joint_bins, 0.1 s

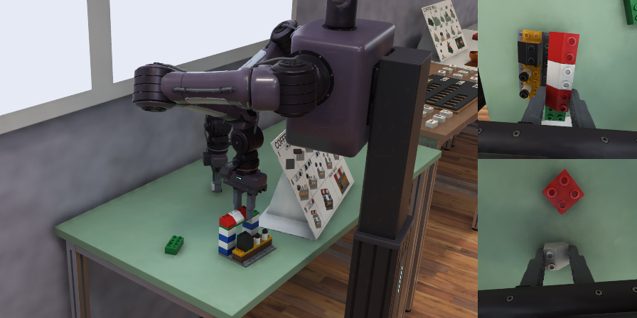R joints 82 36 -123 86 -52 -4 -75, 468 -213 15, 0 0 -100, -59 81 0, 31. L joints 86 16 -118 125 -68 -20 92, 251 51 103, 0 0 -100, 97 -25 0, 31. Torso joints 800. Base. Camera -377 1435 917, 39 -83 -40, -90 -44 4

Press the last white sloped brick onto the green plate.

128 128 128 128 128 128 128 0 128 128 128 128 128 128 128 95 128 128 128 128
